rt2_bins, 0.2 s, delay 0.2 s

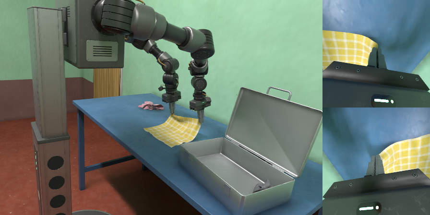R 623 -125 106, 17 -8 -98, -98 -4 -17, 2. L 600 111 88, 17 0 -98, 98 3 17, 2. Base. Camera -268 -1038 541, 54 79 -29, 84 -54 8

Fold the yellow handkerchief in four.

0 126 128 129 128 128 128 255 126 128 129 128 128 128 243 128 128 128
